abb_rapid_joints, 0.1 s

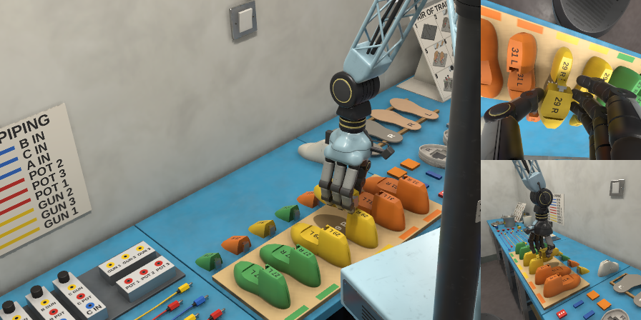R joints 30 35 27 127 -24 26 -103, 554 -37 124, -3 9 -100, -46 88 10, 48, tips 0 -43 175, 30 37 178, 0 28 183, -30 28 182. Torso joints 531. Camera -557 700 1067, 78 -33 -53, -44 -89 -9
MoveAbsJ [30.4,34.8,27.2,126.9,-23.6,26.0,-102.7], vmax, fine, tool0;
g_MoveTo 47.9;
Set_thumb [0.0,-43.0,175.5];
Set_index [30.3,36.7,178.2];
Set_middle [0.0,28.2,182.6];
Set_ring [-30.3,28.2,182.0];
Set_torso [530.7];

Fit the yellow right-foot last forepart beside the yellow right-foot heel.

MoveAbsJ [30.4,34.9,27.3,127.1,-23.6,25.3,-102.7], vmax, fine, tool0;
g_MoveTo 33.1;
Set_thumb [0.0,-23.3,171.2];
Set_index [30.3,36.4,178.1];
Set_middle [0.0,14.6,179.3];
Set_ring [-30.3,14.4,178.2];
